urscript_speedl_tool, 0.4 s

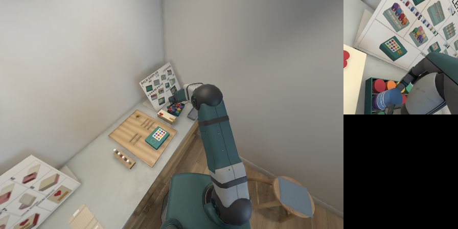R 12 705 657, 12 99 5, -42 0 91, 16, tips 15 24 124, 16 66 125, 6 45 65. Base. Head 9 51. Camera 815, 0 78 63, 100 0 0

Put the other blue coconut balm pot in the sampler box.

speedl(in_tool([-0.210, 0.099, 0.034, 0.05, 0.01, 0.27]), a=5)
rq_move(252)
set_thumb([0.000, 0.000, 0.000])
set_index([0.000, 0.000, 0.000])
set_middle([0.000, 0.000, 0.000])
set_base([0.000, 0.000, 0.000])
set_head([0.00, 0.00])
